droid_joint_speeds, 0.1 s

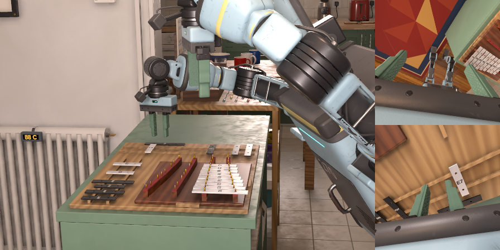R joints 127 77 -82 86 91 -103 -47, 482 -548 85, -1 1 -100, 84 -54 -1, 30. L joints 165 25 -90 75 -55 116 -121, 471 146 365, 0 0 -100, 0 -100 0, 110. Torso joints 320. Base. Camera 679 1368 600, -14 -96 -25, -99 16 -3

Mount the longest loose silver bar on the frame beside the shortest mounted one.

[-0.18, -0.17, -0.03, -0.61, -0.09, 0.22, -1.01, 0.73, 0.00, 0.01, 0.00, 0.01, 0.00, 0.00, 0.01, 0.00, 0.001, 0.000, 0.000, 0.00]
